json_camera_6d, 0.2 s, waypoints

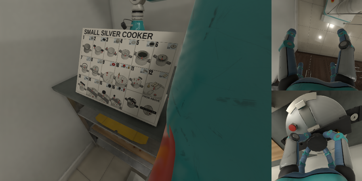R 9 -255 534, 0 79 61, 6 -61 79, 47, tips 0 -29 123, 31 0 123, 0 32 123, -30 0 123. L -344 256 -93, 0 79 61, 87 -31 40, 126, tips 0 73 123, 73 0 123, 0 -73 123, -73 0 123. Base. Head -60 38. Camera 293, 0 -79 -62
{"right": {"position": [0.009, -0.255, 0.534], "rotation": [-0.998, -0.039, 0.050, 0.064, -0.611, 0.789], "gripper": 0.047, "thumb": [0.000, -0.029, 0.123], "index": [0.031, 0.000, 0.123], "middle": [0.000, 0.032, 0.123], "ring": [-0.030, 0.000, 0.123]}, "left": {"position": [-0.344, 0.256, -0.093], "rotation": [-0.500, -0.532, 0.683, 0.866, -0.306, 0.396], "gripper": 0.126, "thumb": [0.000, 0.073, 0.123], "index": [0.073, 0.000, 0.123], "middle": [0.000, -0.073, 0.123], "ring": [-0.073, 0.000, 0.123]}, "base": [0.000, 0.000, 0.000], "head": [-1.046, 0.662]}

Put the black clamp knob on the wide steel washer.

{"right": {"position": [0.008, -0.255, 0.535], "rotation": [-0.916, -0.246, 0.316, 0.400, -0.561, 0.725], "gripper": 0.033, "thumb": [0.000, -0.016, 0.119], "index": [0.013, 0.002, 0.117], "middle": [0.003, 0.013, 0.117], "ring": [-0.014, 0.002, 0.118]}, "left": {"position": [-0.344, 0.256, -0.093], "rotation": [-0.500, -0.532, 0.684, 0.866, -0.306, 0.396], "gripper": 0.126, "thumb": [0.000, 0.073, 0.123], "index": [0.073, 0.000, 0.123], "middle": [0.000, -0.073, 0.123], "ring": [-0.073, 0.000, 0.123]}, "base": [0.000, 0.000, 0.000], "head": [-1.044, 0.663]}
